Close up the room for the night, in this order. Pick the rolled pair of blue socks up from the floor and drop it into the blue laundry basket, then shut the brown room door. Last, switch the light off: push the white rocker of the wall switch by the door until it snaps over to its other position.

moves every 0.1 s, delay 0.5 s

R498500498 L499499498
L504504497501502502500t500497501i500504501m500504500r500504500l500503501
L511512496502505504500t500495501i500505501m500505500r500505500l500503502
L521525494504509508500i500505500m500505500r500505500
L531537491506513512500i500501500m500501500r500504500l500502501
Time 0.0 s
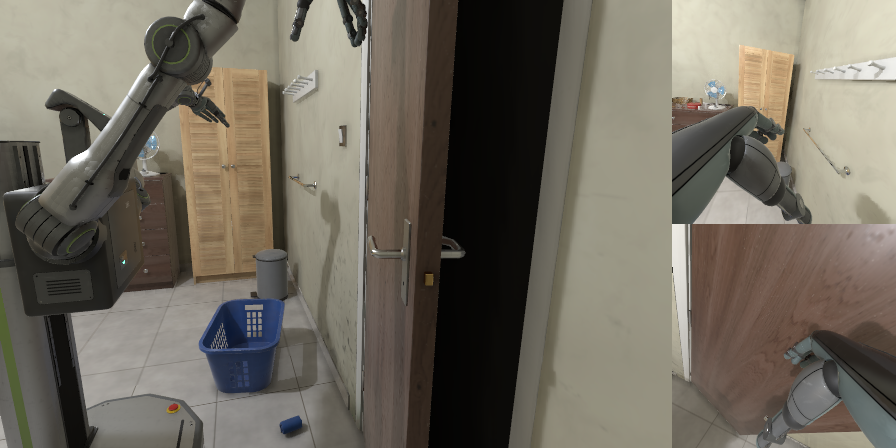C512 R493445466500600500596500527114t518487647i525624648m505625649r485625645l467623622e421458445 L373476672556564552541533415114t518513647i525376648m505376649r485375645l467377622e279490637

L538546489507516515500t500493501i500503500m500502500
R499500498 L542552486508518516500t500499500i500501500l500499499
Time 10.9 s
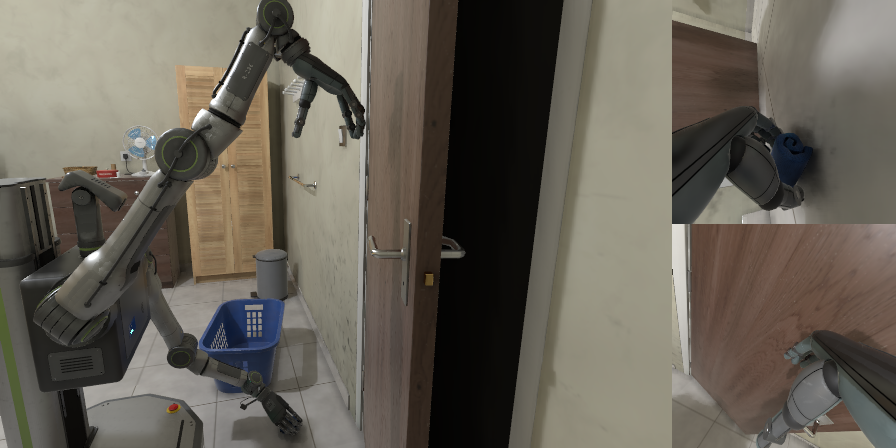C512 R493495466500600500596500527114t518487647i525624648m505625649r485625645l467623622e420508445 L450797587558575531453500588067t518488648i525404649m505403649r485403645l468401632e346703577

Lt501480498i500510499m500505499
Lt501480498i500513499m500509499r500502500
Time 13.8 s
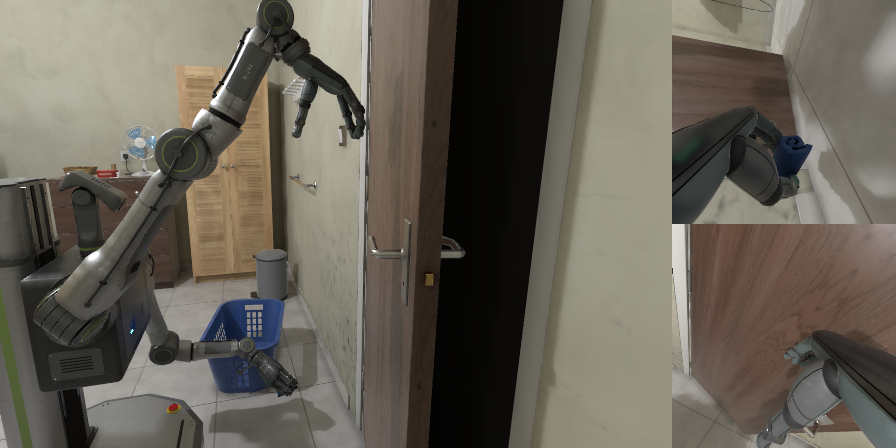C512 R493495466500600500596500527114t518487647i525624648m505625649r485625645l467623622e420508445 L446756598568570524459508591041t518474647i525415649m505414649r486419645l468398631e323704587

L480446535501500500500
L477449537502499501500
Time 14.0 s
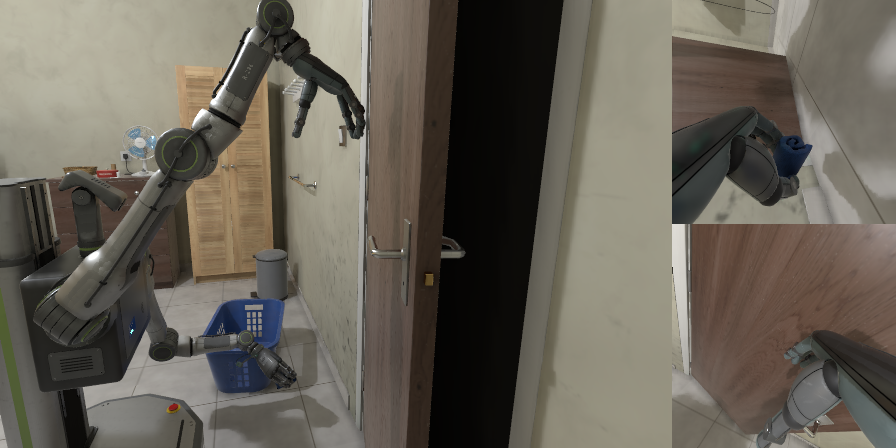C512 R493495466500600500596500527114t518487647i525624648m505625649r485625645l467623622e420508445 L444748602568569524460508591041t518474647i525415649m505415649r486419645l468398631e320703592

L474454540502498501500
L471459543503498502500
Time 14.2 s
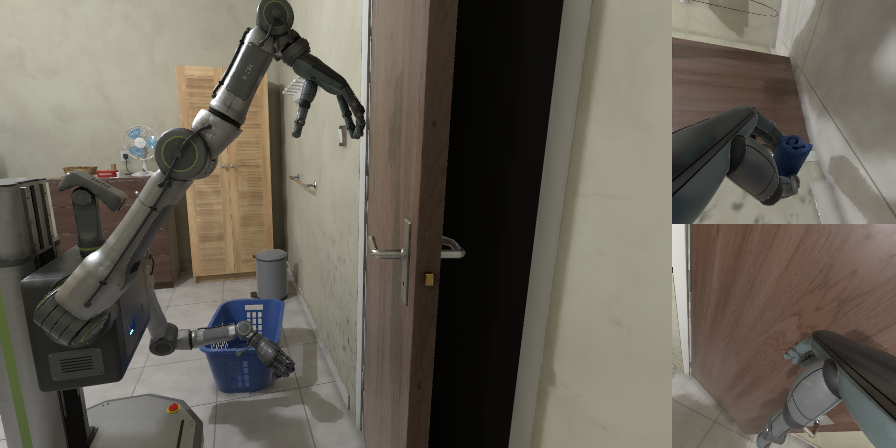C512 R493495466500600500596500527114t518487647i525624648m505625649r485625645l467623622e420508445 L441735609568569524460508591041t519474648i525415649m505415649r486419645l468398631e317700600

L467466546503497503500
L464473548503495504500
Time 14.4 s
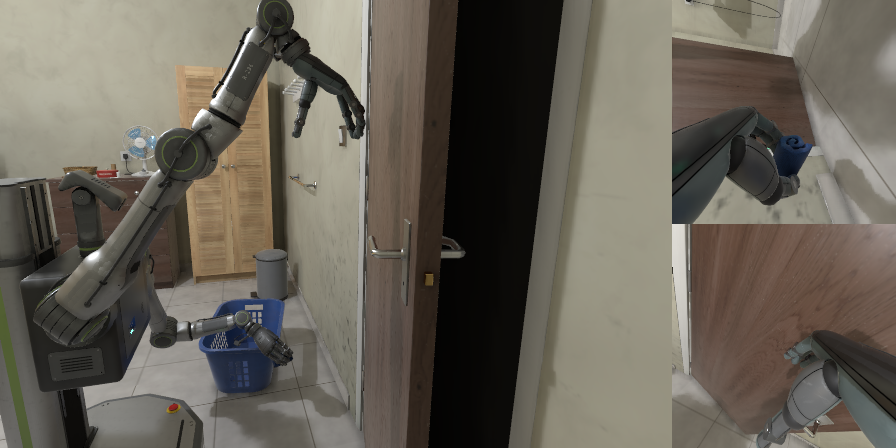C512 R493495466500600500596500527114t518487647i525624648m505625649r485625645l467623622e420508445 L439728613568569524460507592041t519474648i525415649m505415649r486419645l468398631e314696608

L461481549503494505500
L459489549504494506500
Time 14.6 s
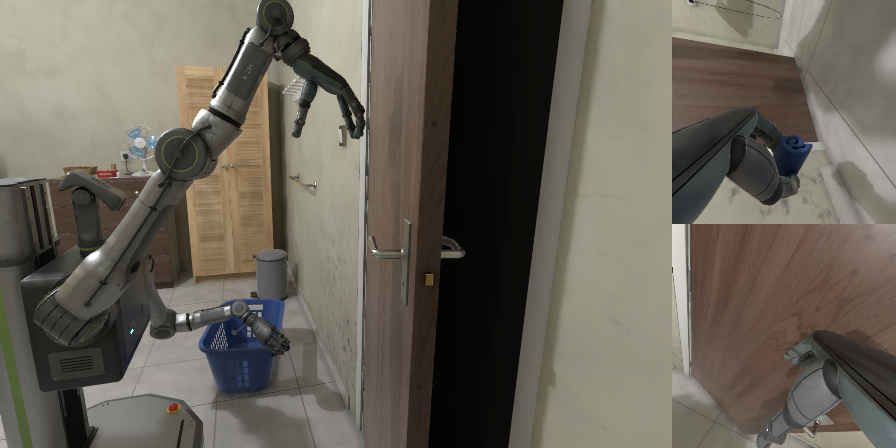C512 R493495466500600500596500527114t518487647i525624648m505625649r485625645l467623622e420508445 L434720620567570525459506591041t519474648i525415649m505415649r486419645l468398631e309690617

L458496549504493506500
L457502548505493506500
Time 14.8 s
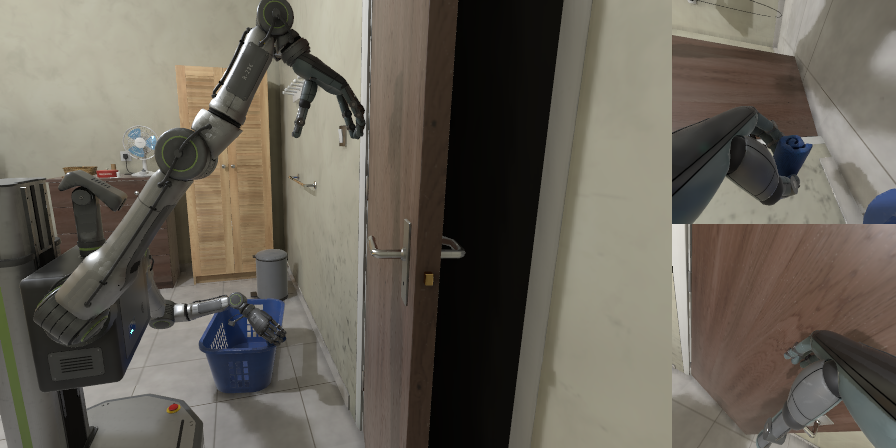C512 R493495466500600500596500527114t518487647i525624648m505625649r485625645l467623622e420508445 L427713630565571528458504590041t519474648i525415649m505415649r486419645l468398631e303683627

L457509547505492506500
L457514547505492507500
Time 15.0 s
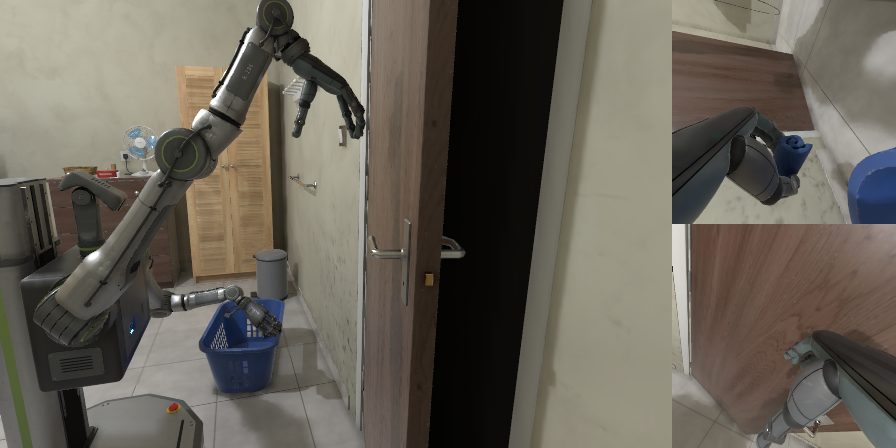C512 R493495466500600500596500527114t518487647i525624648m505625649r485625645l467623622e420508445 L422710636563572530455502589041t519474648i525415649m505415649r486419645l468398631e297674634

L458520545504492507500
L459523544504492507500
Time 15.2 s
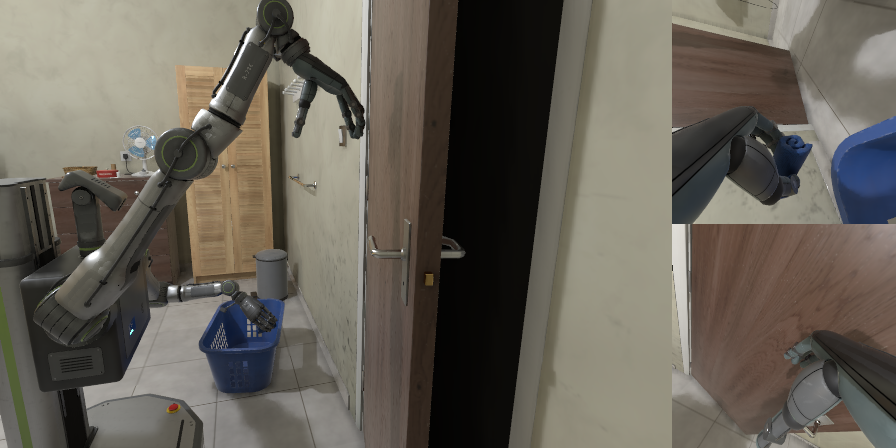C512 R493495466500600500596500527114t518487647i525624648m505625649r485625645l467623622e420508445 L414710645559573534452498588041t519474648i525415649m505415649r486419645l468398631e290666640

L460529541504492506500
L462533540505491506500
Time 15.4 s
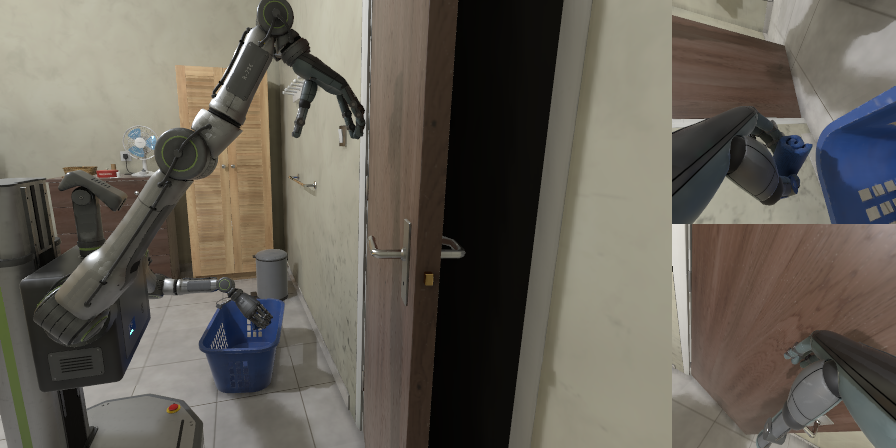C512 R493495466500600500596500527114t518487647i525624648m505625649r485625645l467623622e420508445 L407711653554575539448494585041t519474648i525415649m505415649r486419645l468398631e285659643

L466538539505491506500
L470541537505491506500
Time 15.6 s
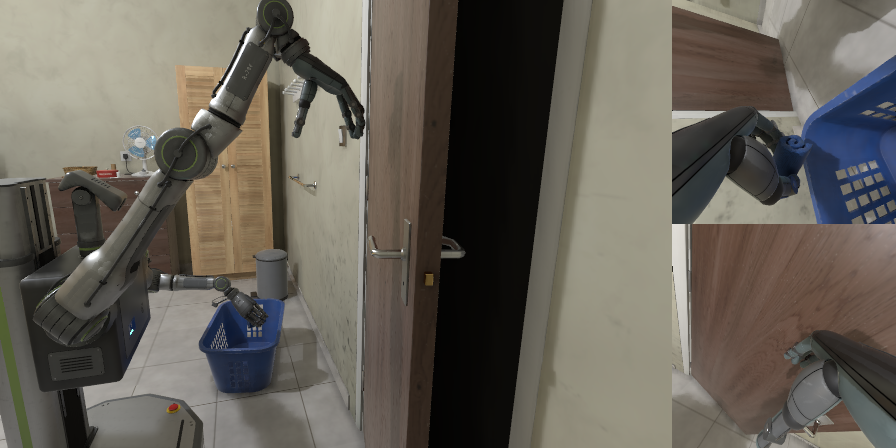C512 R493495466500600500596500527114t518487647i525624648m505625649r485625645l467623622e420508445 L399714662549576543444490582041t519474648i525415649m505415649r486419645l468398631e280654644

L476542535504492506500
L483540531504492505500
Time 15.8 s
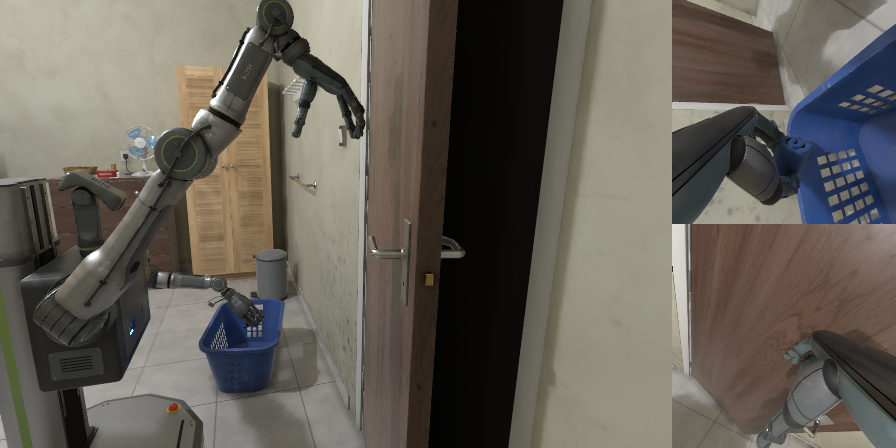C512 R493495466500600500596500527114t518487647i525624648m505625649r485625645l467623622e420508445 L392719669544577546441486580041t519474648i525415649m505415649r486419645l468398631e277652644

L489533524503493504500
L494524517503495503500t501488498i500509499m500504499l500497499
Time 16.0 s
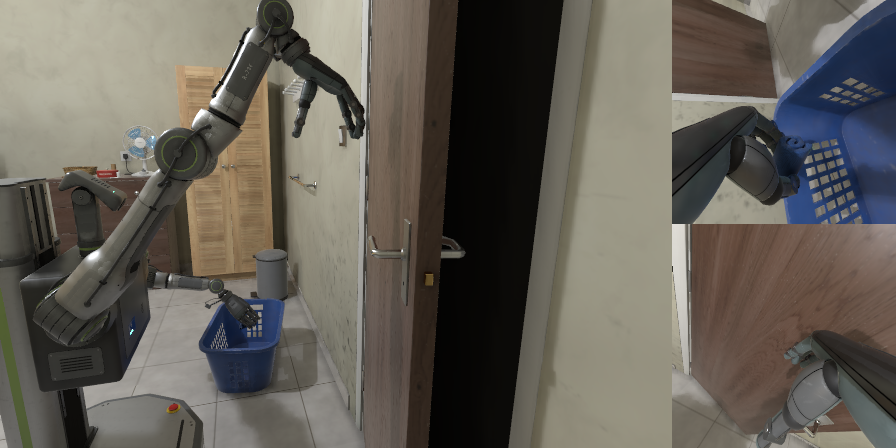C512 R493495466500600500596500527114t518487647i525624648m505625649r485625645l467623622e420508445 L384728678538577552437481575041t519474648i525415649m505415649r486419645l468398631e276653643

L498513509502497502500t500496500i500503500m500501500l500499500
L499505504t500501500i500499500m500499500
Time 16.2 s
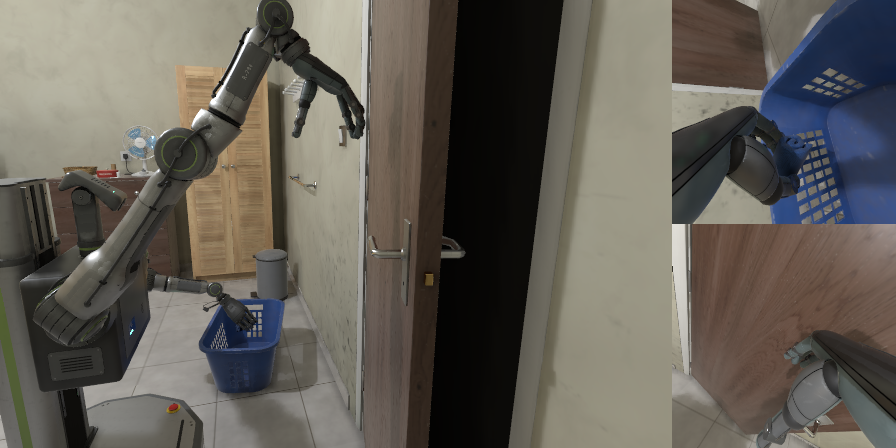C512 R493495466500600500596500527114t518487647i525624648m505625649r485625645l467623622e420508445 L379735684533577555434477571041t519474648i525415649m505415649r486419645l468398631e276656641

Lr500499500
Li500499500m500499500r500498500l500499500
